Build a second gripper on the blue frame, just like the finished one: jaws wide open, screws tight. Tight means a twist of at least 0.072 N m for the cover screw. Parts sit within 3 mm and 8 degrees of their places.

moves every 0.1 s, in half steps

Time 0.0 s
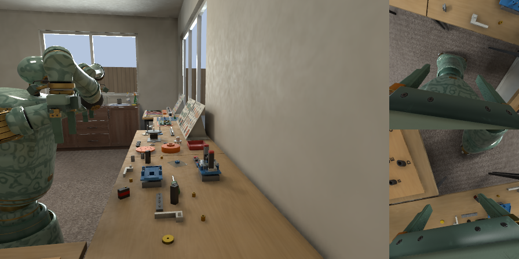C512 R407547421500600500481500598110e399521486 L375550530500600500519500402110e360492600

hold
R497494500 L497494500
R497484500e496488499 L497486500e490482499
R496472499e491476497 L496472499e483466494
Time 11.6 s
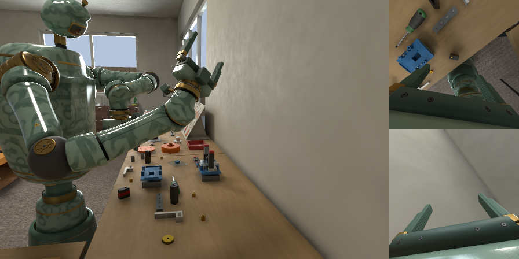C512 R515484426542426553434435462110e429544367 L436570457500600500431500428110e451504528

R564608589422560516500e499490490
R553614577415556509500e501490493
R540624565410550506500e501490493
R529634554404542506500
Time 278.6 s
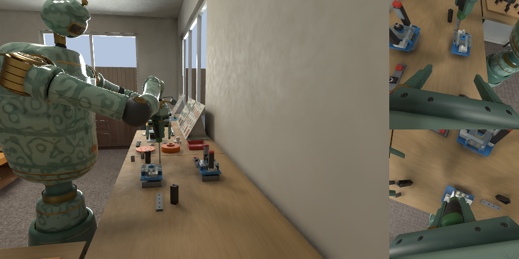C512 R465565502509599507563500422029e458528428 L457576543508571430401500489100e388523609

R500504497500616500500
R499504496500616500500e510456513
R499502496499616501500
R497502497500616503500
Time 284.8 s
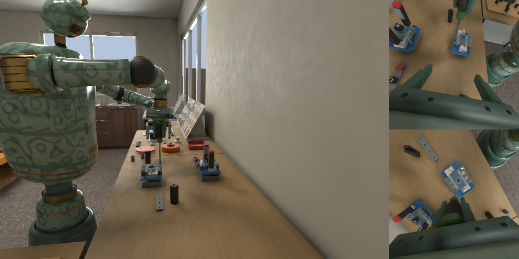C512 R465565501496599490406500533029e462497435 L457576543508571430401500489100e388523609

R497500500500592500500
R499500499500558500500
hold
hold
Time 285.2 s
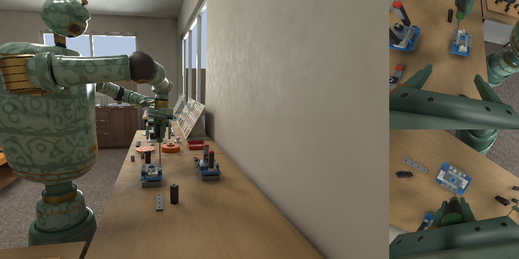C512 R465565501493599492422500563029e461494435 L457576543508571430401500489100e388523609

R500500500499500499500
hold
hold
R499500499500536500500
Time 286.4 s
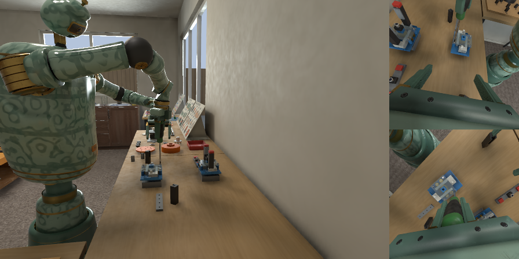C512 R464565501490599505537499593029e460484432 L457576543508571430401500489100e388523609

R500500500500522500500
hold
hold
R499498499500490500500
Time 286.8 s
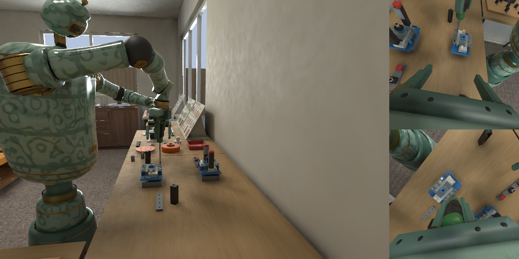C512 R464565501490599505539500592029e460483432 L457576543508571430401500489100e388523609

R499496499500480500500
R499486499500482500500
R499476499499490501500
R499474496496482501500
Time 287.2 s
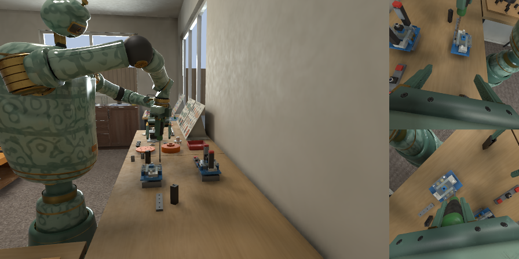C512 R464562501489599503528500596029e460482432 L457576543508571430401500489100e388523609

R500478494493464501500
R501484487487440501500
R504490482483424500500
R507494479483416497500
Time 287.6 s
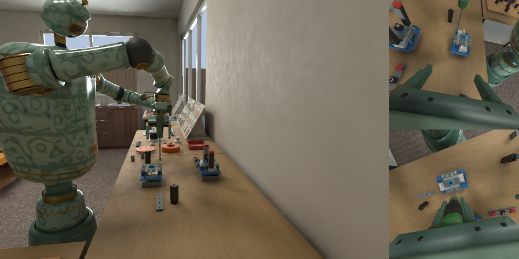C512 R465559498491599489482510598029e460483435 L457576543508571430401500489100e388523609

R508496477483412494500
R510498479483410492500
R511498480483410489500
R514498483486412486500
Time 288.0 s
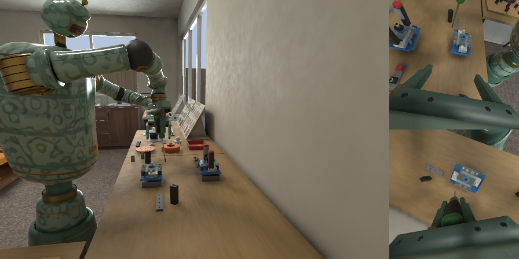C512 R468559494510597477427523564029e459485437 L457576543508571430401500489100e388523609

R515498484489412486500
R514498486491412483500
R513500487494412483500
R513500490498412482500
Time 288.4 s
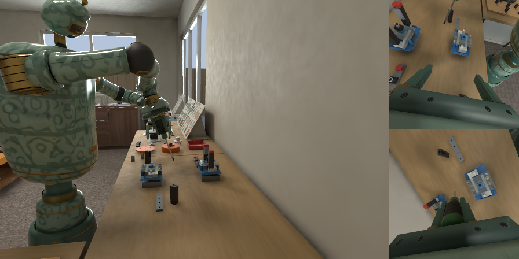C512 R471559491535593487407536506029e462488431 L457576543508571430401500489100e388523609

R514500491501412482500 L500498494500500500488
R511500494504412482500e511558418 L507490476
R510500496506412483500e505568407 L514480452500500500480
R506504497508412483500e495572397 L519470429
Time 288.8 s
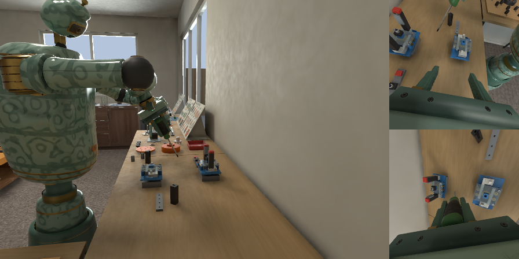C512 R473559491546588513423547456029e464499413 L459574538508571430401500489071e390524608

R503506497511410486500 L522462415500500500480
R499508499514410489500 L523452408
R496508499515412490500 L525450404500500500497
R494510500518416493500 L528450404e576504463
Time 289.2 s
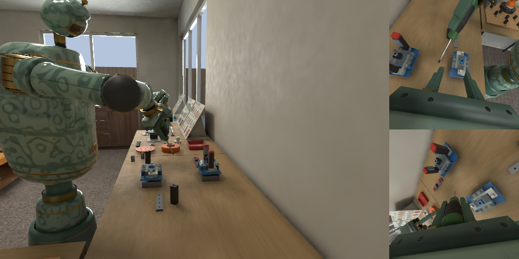C512 R473561490529580552475559423029e460512392 L465563516507571430401500489048e403528602

R493510501518424496500 L526456411
R493506501516438498500 L521464425
R494502503511456500500 L515472445
R497500503506476500500 L507482470
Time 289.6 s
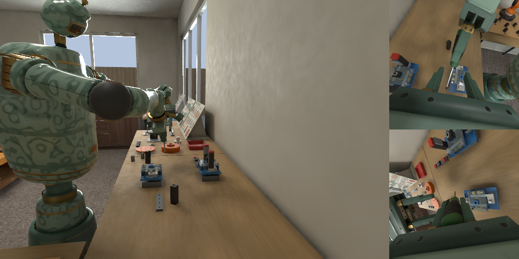C512 R471562491506575566507566425029e456515383 L470557502507571430401500489048e417528594

L501492490
hold
hold
hold
hold
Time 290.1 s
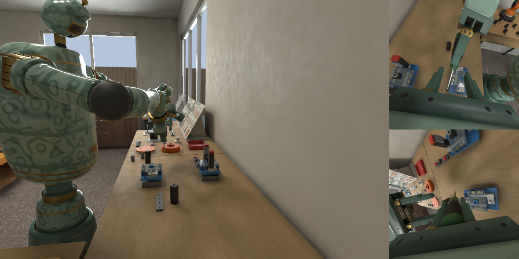C512 R471562491505574567508566425029e456516383 L470556501508571430401500489048e418528593

L501512490
L504524479
L505532469
L505536463500498497500
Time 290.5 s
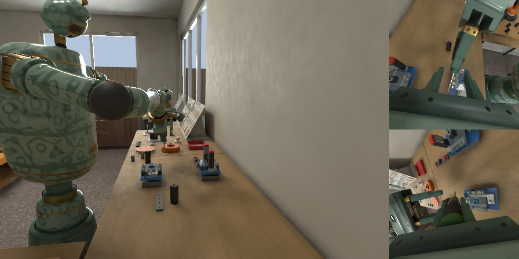C512 R471563491505574567508566425029e456515383 L471562496508571430401500489048e420530591

L503532463
L501526470
L501514484
hold
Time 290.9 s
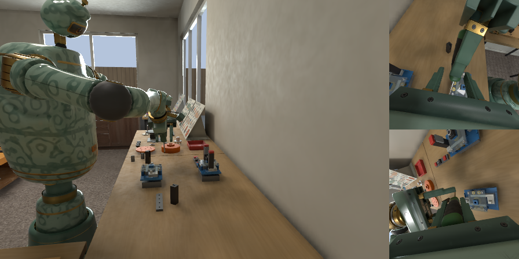C512 R471562491505574567508566425029e456515383 L471566491509570430401501488048e422535586

hold
L499500501500500500460
L499500501500500500460
L500498500500500500460
L501498501500500500490
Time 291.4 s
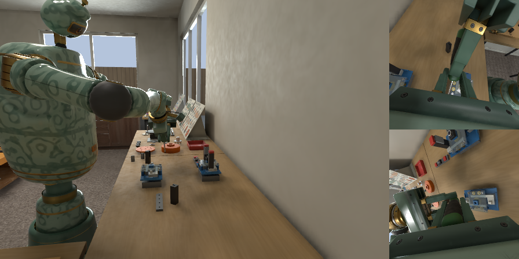C512 R472562491505574567508566425029e456515383 L471567491508570429401500489026e422535586

L500498500500500500490
L500498500500500500490
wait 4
R497500500500498500523
hold
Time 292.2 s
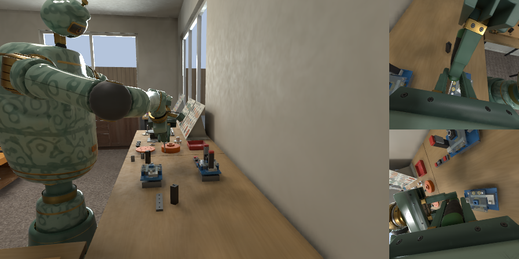C512 R472562491505574567508566425047e456515383 L471567491508570429401500489026e422535586

hold
hold
R496486487
R494460466
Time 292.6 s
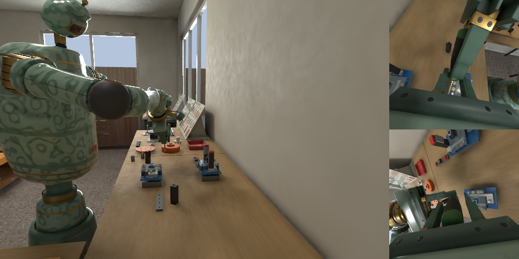C512 R471560489505574567508566426052e455515382 L471566491508570429401500489026e422535586

R495438445
R495426428
R502430426493504501497 L507496493506498500500
R514448429483512503507 L520490483517498500500
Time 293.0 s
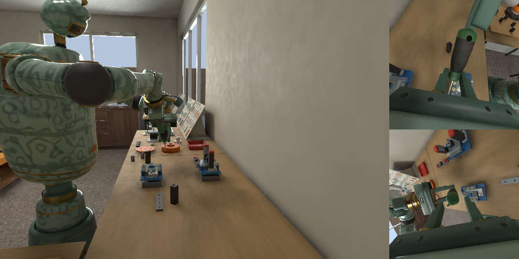C512 R471546475506576564506564423049e450506370 L472566490509572432401500488026e423534586

R526474431476518504496 L532504470528498503500
R535502422473522504500e486462483 L541538459537498505500
R539524418472522506493e486474483 L538570459542498505500
R538540419473522507500e490488490 L530592470547496504500
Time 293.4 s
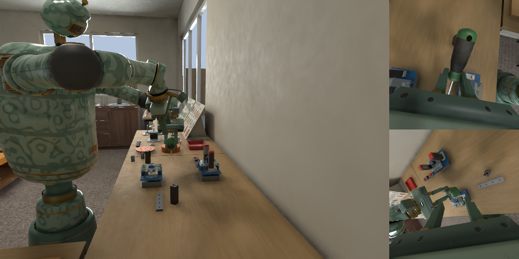C512 R479548458512587547492548413046e446498365 L480576482505589454401499487026e436530571

R533552429473522507491 L520604483547496504500
R529566439473522507500 L511608491547496504500
R522576449473522510500 L504604496545498505500
R514582455473522510500 L500602500542498505500
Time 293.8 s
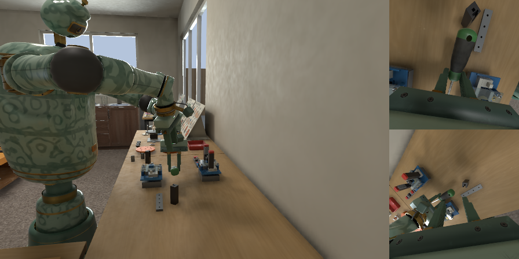C512 R484561447512595530476532408040e446500366 L483596480502598482401500485026e443532551

R510584462475522511500 L499590504533498504500
R505586472476522513500 L500572506521498501500
R504584482476520513500 L500548506511498500500
R503582489477518511500 L499528504
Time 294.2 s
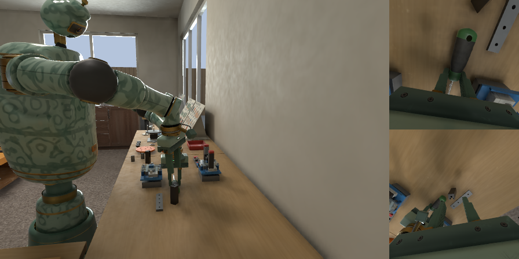C512 R486581440505599509458510410040e451505372 L483612481500600500401500483026e442536538

R501568493482516510500 L497512503
R500550497487512507500e519516535
R499530499493508504500e511506523
hold
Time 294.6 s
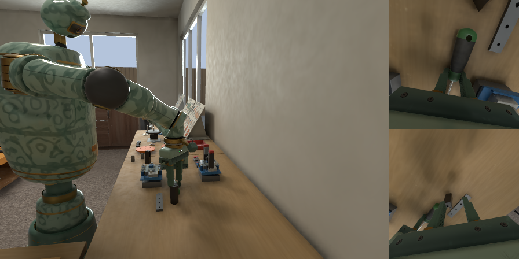C512 R487591439500600500451500413040e455508380 L483613481501600500401501483026e442537537

hold
R499498501500500500500
hold
hold
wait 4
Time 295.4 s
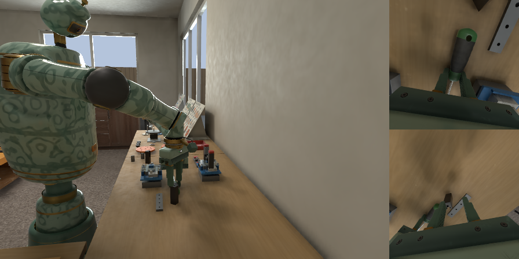C512 R487591439500600500451500413040e455508380 L483613481501600500401501483026e442537537

L499502501499500501522
hold
L499500501500500500500
hold
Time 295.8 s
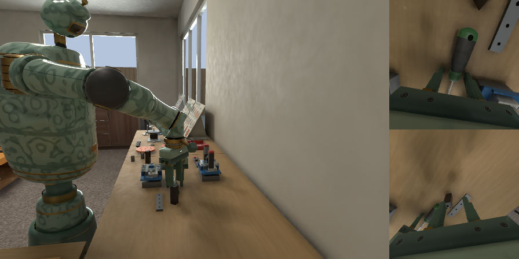C512 R487591440500600500451500413040e455508380 L483614482500600499401500483048e442537538

R497498511
R496494530
R496500538
R496514533
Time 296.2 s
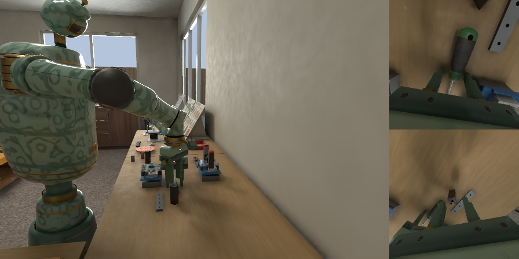C512 R486591445500600500451500413040e457509384 L483613482500600500401500484048e442537538

R496520521 L499482499
L499452499
L504426516
L513410544
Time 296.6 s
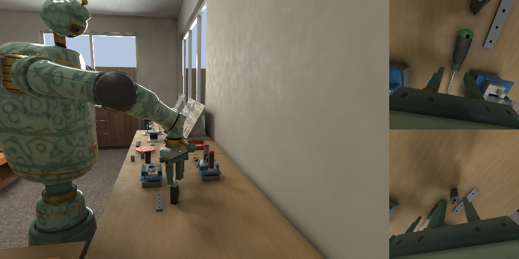C512 R486593447500600500451500413040e458510386 L484602484501600500401501484048e444533542

L523418576501500501503
L533444603
L542474620500502503495
L543494627
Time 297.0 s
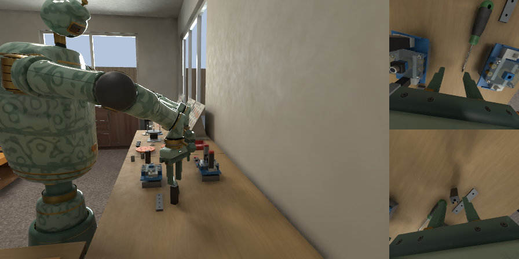C512 R486593447500600500451500413040e458510386 L491592506500600500401500484044e443526557

L542502628500500500500
L538500630
L538498633
L538498633
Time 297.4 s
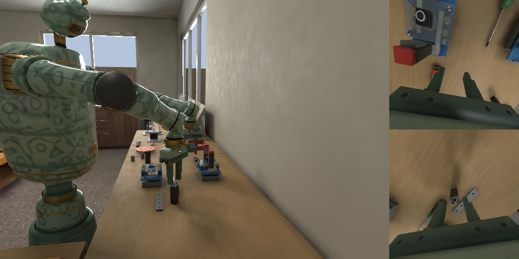C512 R486593447500600500451500413040e458510386 L499592534500600499401500484044e438525570

L538508624501500499503
L537526613
L532540587501500499495
L520548551
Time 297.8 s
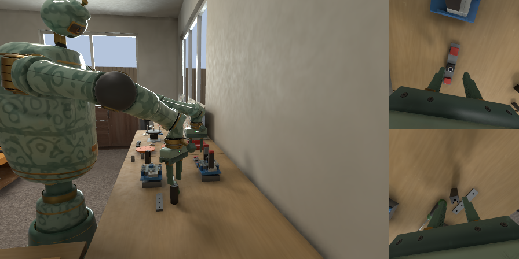C512 R486593447500600500451500413040e458510386 L506597554500600499401500484043e437527572

L509540523
L504520507501500499500
hold
hold
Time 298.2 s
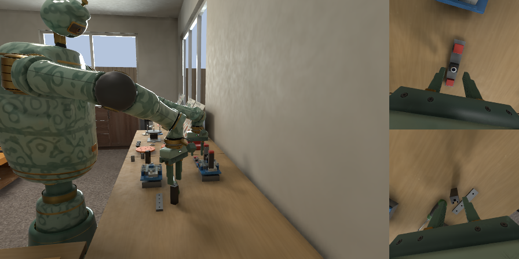C512 R486593447500600500451500413040e458510386 L507603557500600499401500484042e438529569

hold
hold
hold
L501512496
L503524494
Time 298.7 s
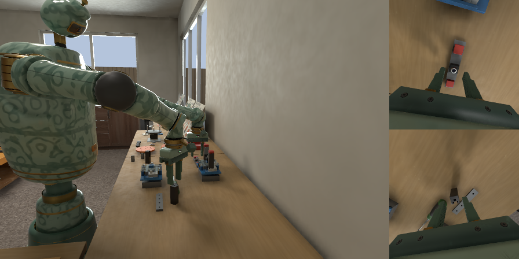C512 R486593447500600500451500413040e458510386 L507605557500600500401500485042e438529568

L504528496
L501526499
L500518500
L500510500500500500470
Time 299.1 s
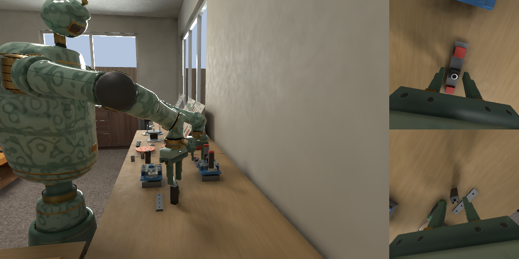C512 R486593447500600500451500413040e458510386 L508609557500600500401500484042e439531563

L499504499
hold
hold
L499496499
